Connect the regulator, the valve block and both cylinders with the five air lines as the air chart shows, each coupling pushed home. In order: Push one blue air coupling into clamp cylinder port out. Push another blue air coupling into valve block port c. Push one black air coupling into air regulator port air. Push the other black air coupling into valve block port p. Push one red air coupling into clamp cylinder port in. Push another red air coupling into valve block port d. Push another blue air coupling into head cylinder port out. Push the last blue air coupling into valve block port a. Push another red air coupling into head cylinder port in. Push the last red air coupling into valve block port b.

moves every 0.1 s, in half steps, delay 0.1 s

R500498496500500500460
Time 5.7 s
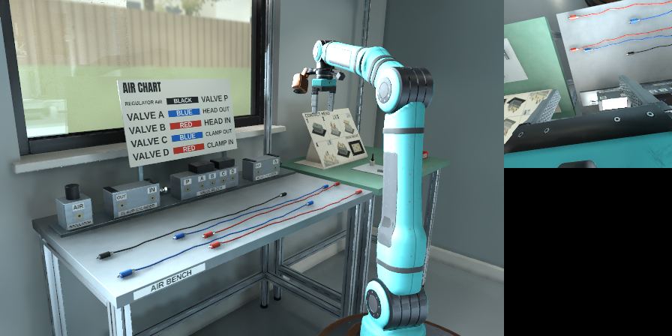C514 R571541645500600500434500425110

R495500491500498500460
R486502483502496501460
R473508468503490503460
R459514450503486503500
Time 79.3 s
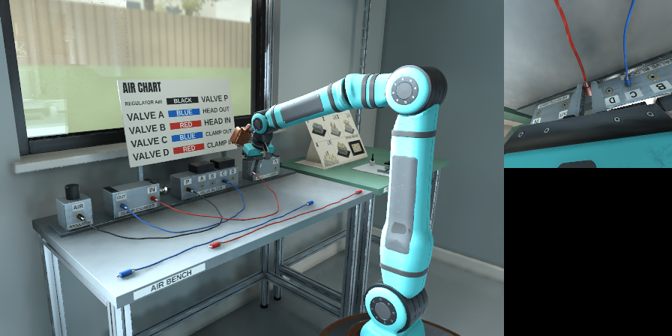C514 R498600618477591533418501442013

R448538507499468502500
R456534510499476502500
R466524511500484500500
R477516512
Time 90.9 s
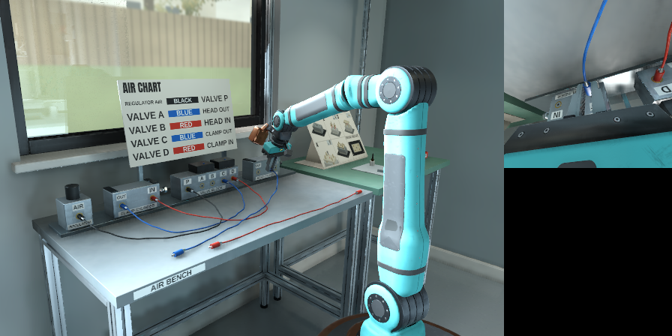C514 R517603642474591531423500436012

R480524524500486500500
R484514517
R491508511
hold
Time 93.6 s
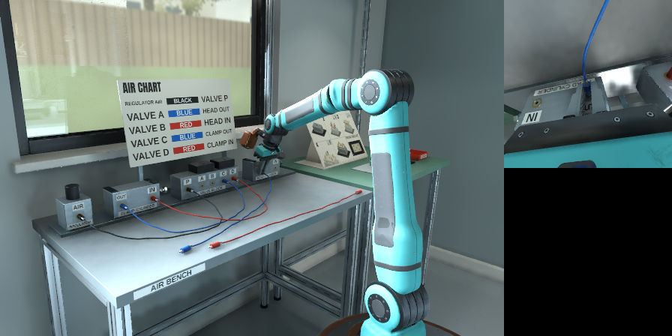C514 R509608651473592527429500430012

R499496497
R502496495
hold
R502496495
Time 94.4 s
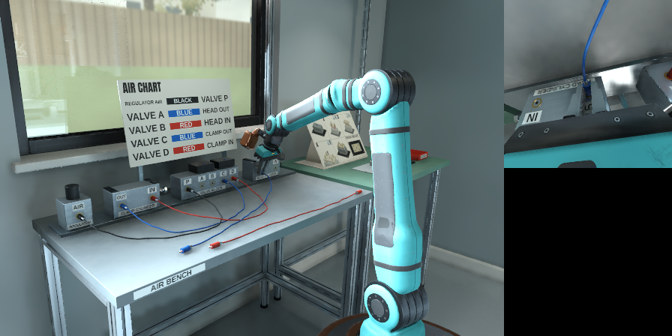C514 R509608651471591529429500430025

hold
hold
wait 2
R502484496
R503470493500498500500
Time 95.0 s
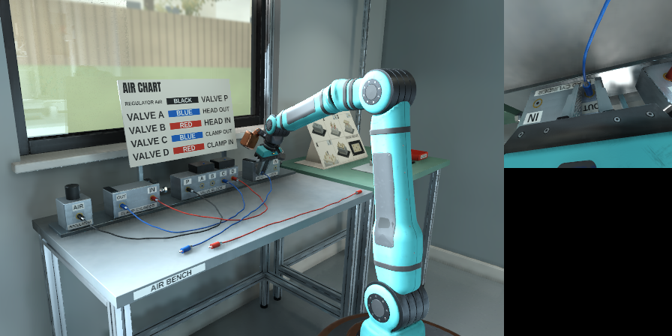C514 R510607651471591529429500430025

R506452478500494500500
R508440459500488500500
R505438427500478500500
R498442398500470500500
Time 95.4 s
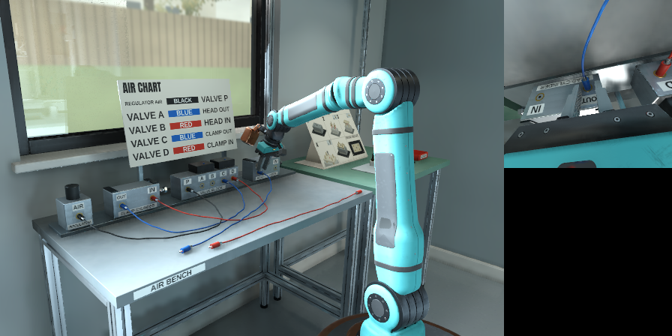C514 R511599645470591527433500426025

R488456373500462500500
R475470363500458500510
R464482358500456500500
R458490356500456500500
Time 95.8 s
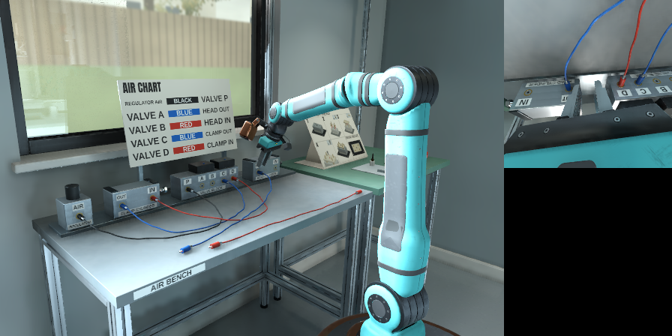C514 R507594625465591521451501413035

R456492357497456501500
R454494356497456501500
R451496357497456501500
R451498357500456500500
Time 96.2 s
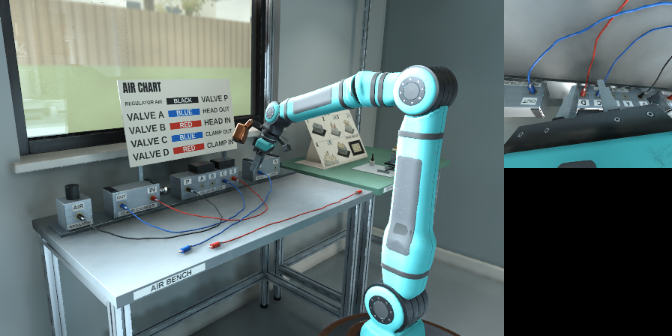C514 R501593605461591513470501404035

R451500357498456499500
R451500357497456501500
R449500358497456501500
R450500359497456501500
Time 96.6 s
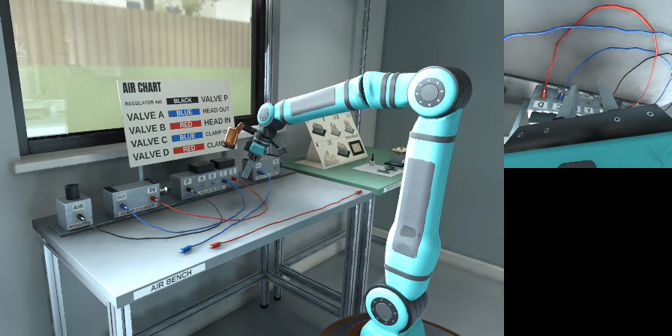C514 R493593582460592503494501400035

R449500358497456501500
R448502359497456501500
R449502358497456501500
R450502359499456502500
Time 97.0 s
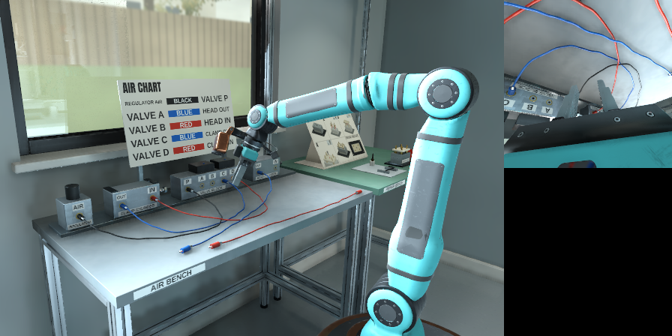C514 R484593560460592493519501402035

R450502359499456502500
R450504359497456501500
R450506360498456499500
R450506360498456499500
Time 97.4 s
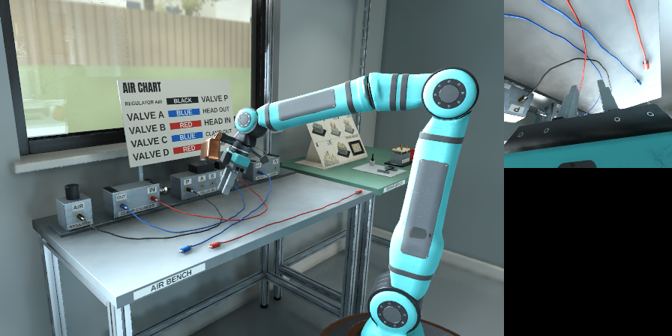C514 R476594537463592484542501409035

R450508360497456501500
R450510360497456501500
R452516364497456501500
R454520369497458501500
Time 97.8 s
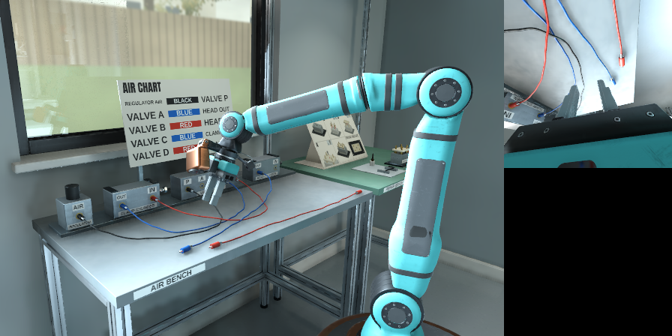C514 R467596512469592475565501424035

R460530385497462501500
R467540404498468499500
R475544425498474499500
R480542443498482499500
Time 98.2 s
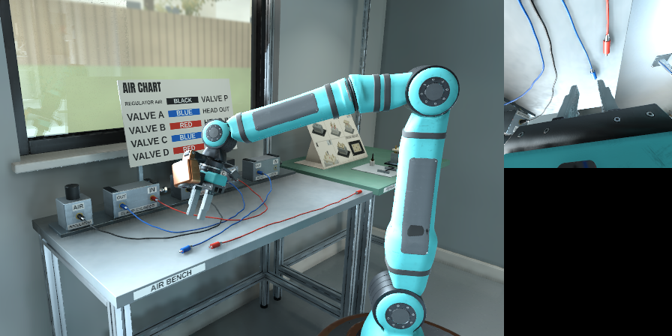C514 R461602496475592469578500438035

R487532461497488501500
R491522476
R495512487
hold
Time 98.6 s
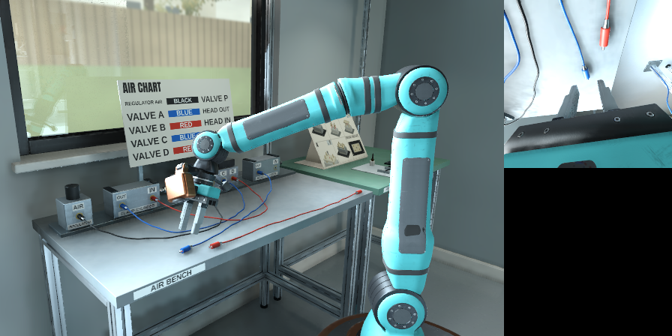C514 R459606491476591467581500442035

hold
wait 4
R504498502
hold
hold
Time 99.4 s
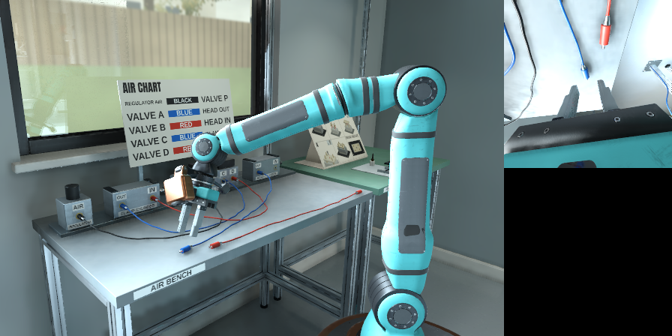C514 R459607490476591467581500442035

R504496502
hold
hold
R498514499500504500483
R496532498500510500500
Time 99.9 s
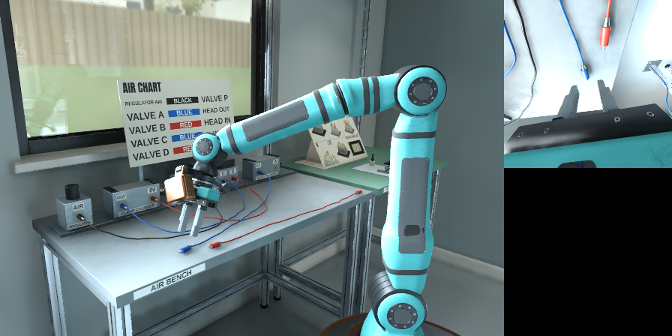C514 R459607491476591467581500441025

R495544498500510500500
R496546498502508501500
R500540500
R502532501
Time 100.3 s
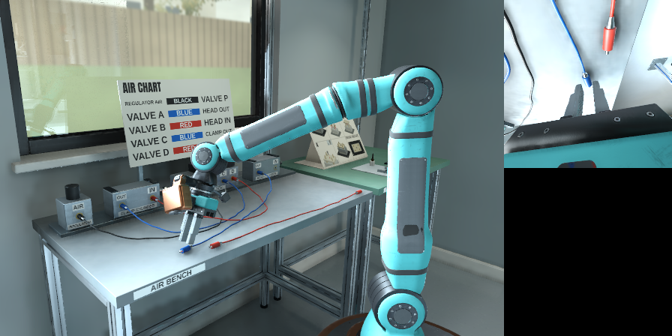C514 R458615490475591468578500438018

R502520501500502500500
hold
R502504501
hold
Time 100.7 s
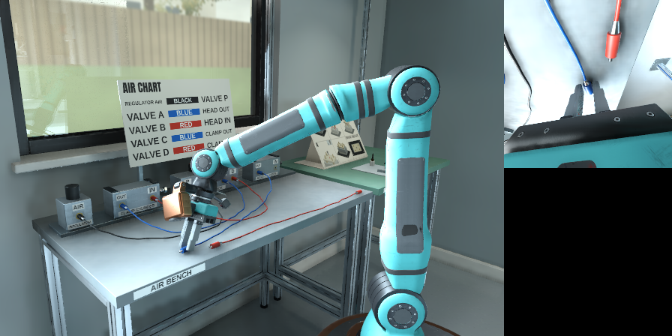C514 R458618490475592469578500437018

R502498501500500500481
hold
hold
hold
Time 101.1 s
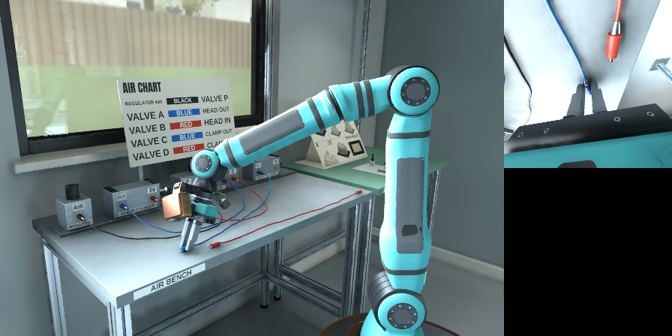C514 R458618490475592469578500437013

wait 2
R503484499
R504470502
R503448508499506502500
R504432520499512502500
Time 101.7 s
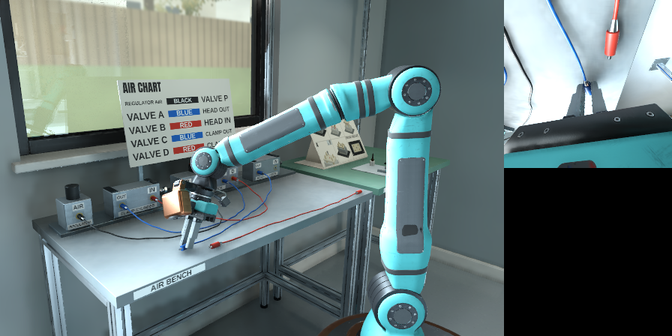C514 R458613491474591469577500436013

R503420541500524500500
R506418560500534500500
R508430578500542500500
R508444589502548501500
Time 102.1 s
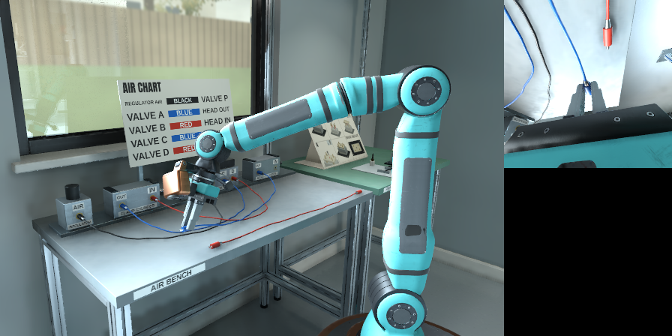C514 R458602499470591473566499425013

R509460596502548501500
R510470599502550501500
R510478603502548501500
R509484605503550499500
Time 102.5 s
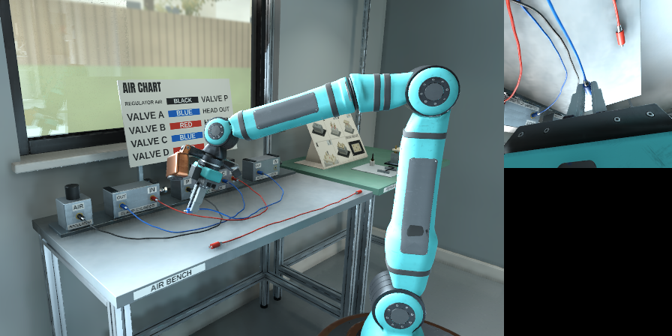C514 R459596517463591483540500409013

R508488607503548499500
R509490610503550499500
R509492610502548501500
R508496612502550501500
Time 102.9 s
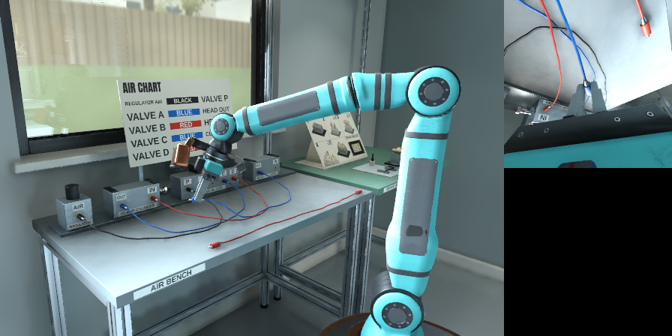C514 R460595532461592493517500402013

R508498612502550501500
R508500612502550501500
R509500610503548499500
R509502610501548498500
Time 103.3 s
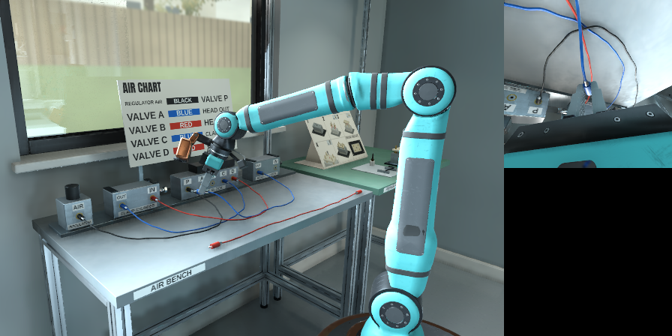C514 R461595550460592504490500400013

R509502610501548498500
R509504610502550501500
R509506610502550501500
R508512607502550501500
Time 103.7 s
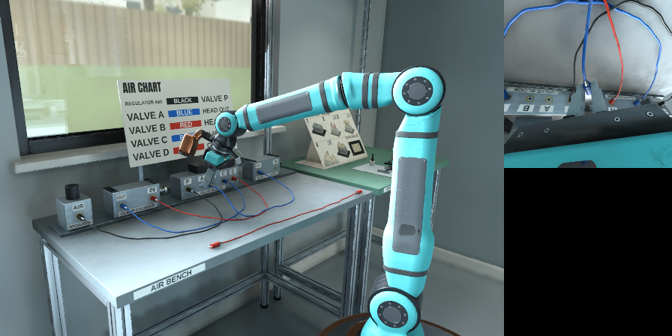C514 R463596570463592515460499408013

R506518602503548499500
R505524595503546499500
R503532585503542499500
R500538572500536500500
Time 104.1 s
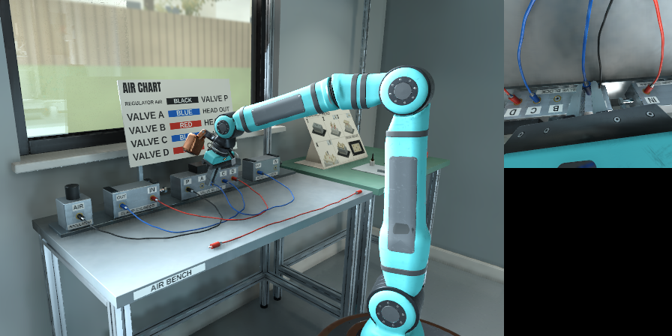C514 R463599583468592523441500419013

R497540560500530500500
R491536549500522500500
R490526535
R489516524
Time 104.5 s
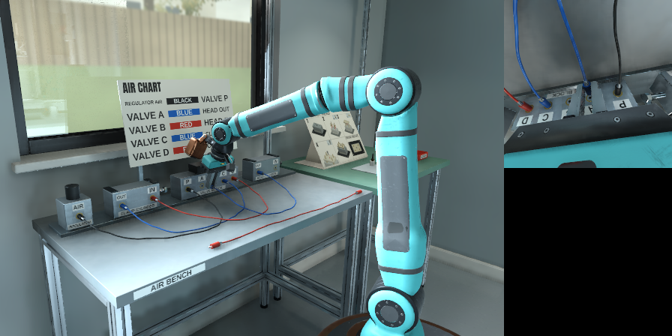C514 R462606592472592527430499429013

R494508513
R495504506502502501500
hold
R500498500
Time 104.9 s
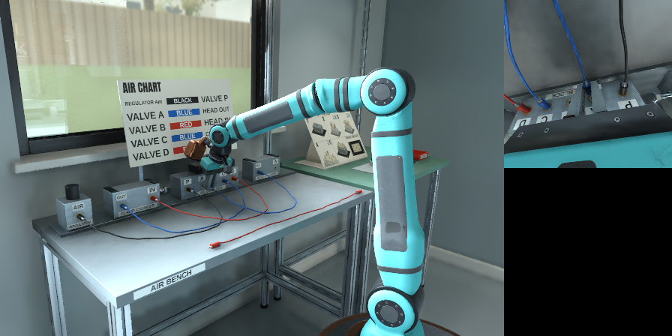C514 R461607594472592528429500429013

hold
hold
R496498505
R491500509
R488500512
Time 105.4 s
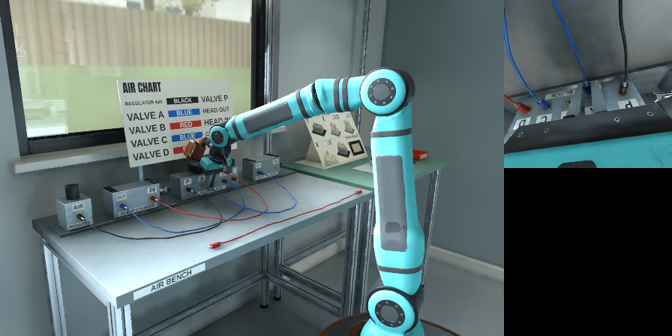C514 R460607595472592528429500429013

R488498512
R489496510
R491498511
R491498511
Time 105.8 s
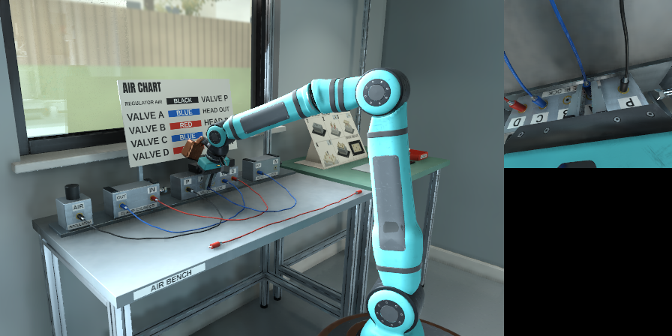C514 R458607596472592528429500429013

R488498512
R487498514500500500500
R487498514
R487498514
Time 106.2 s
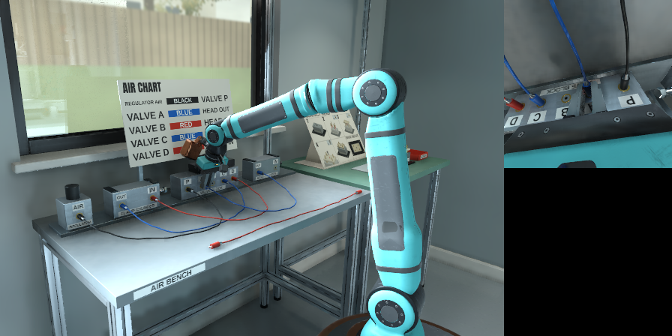C514 R457607598473592527429500430013

R487498514
hold
hold
hold
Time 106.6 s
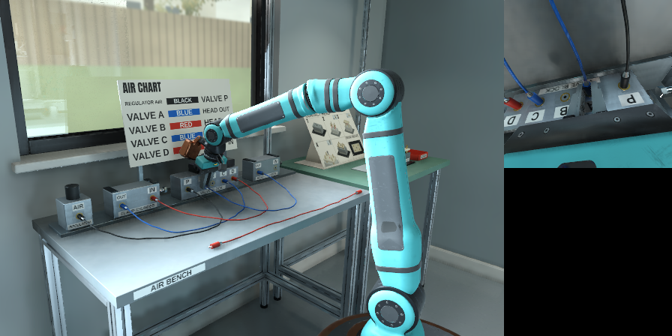C514 R456607598473593527429500429013

R498498504
R503496497
R506496496
hold
hold
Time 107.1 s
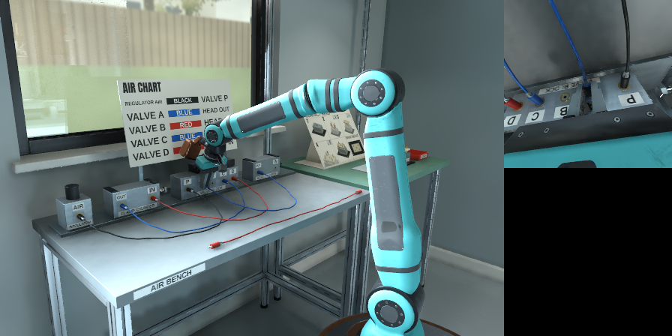C514 R456607598472592528429500429013

hold
R505496498500500500513
hold
hold
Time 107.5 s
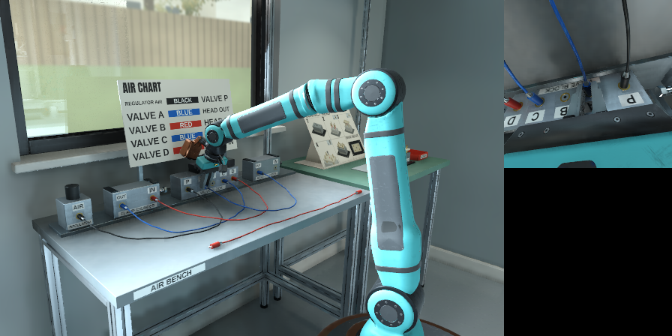C514 R457607598472592528429500429026

hold
hold
hold
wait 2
R503484497
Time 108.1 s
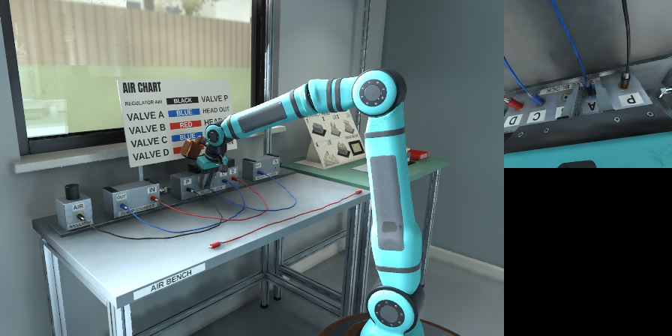C514 R457607598472592528429500429026

R507470494
R521450492500506500500
R544438491500512500500
R578436492500524500500
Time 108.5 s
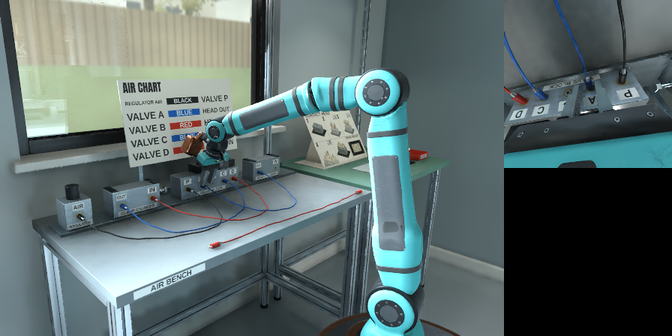C514 R461600597473592529427500432026

R610442495500534500500
R633458504500540500500
R646472512500544500510
R652482519503546499500
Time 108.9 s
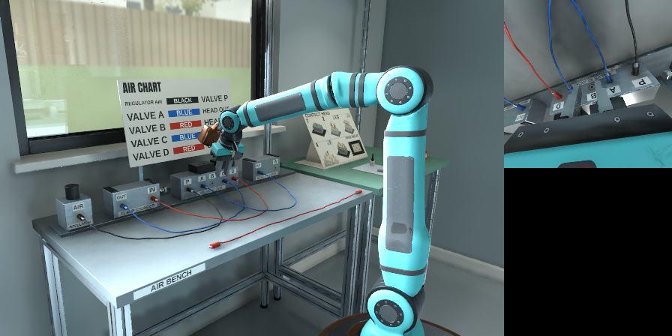C514 R478594597478592533415499447026

R655490522501548498500
R656494525501548498500
R655496527501546498500
R655498527501546498500
